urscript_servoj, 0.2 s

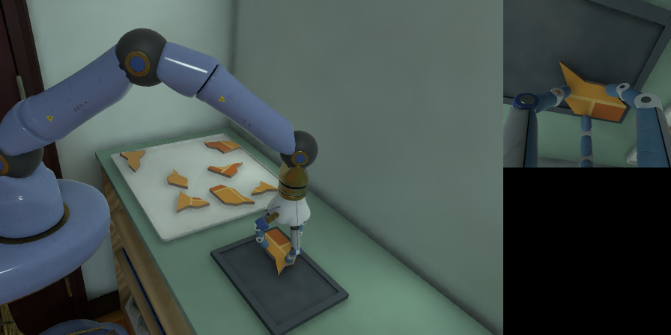R joints 32 47 -2 77 3 56 -110, 531 -302 38, 1 1 -100, 26 96 2, 59, tips 0 -36 146, 35 20 147, -33 17 147. Torso joints 480. Base. Camera 83 -787 616, 50 71 -50, 84 -54 8
servoj([0.5533, 0.8265, -0.0390, 1.3430, 0.0537, 0.9743, -1.9153])
rq_move(149)
set_thumb([0.000, -0.036, 0.146])
set_index([0.035, 0.020, 0.147])
set_middle([-0.033, 0.017, 0.147])
set_torso([0.480])
set_base([0.000, 0.000, 0.0000])

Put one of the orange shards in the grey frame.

servoj([0.5521, 0.8316, -0.0383, 1.3444, 0.0538, 0.9678, -1.9135])
rq_move(176)
set_thumb([0.000, -0.021, 0.141])
set_index([0.014, 0.008, 0.140])
set_middle([-0.013, 0.007, 0.140])
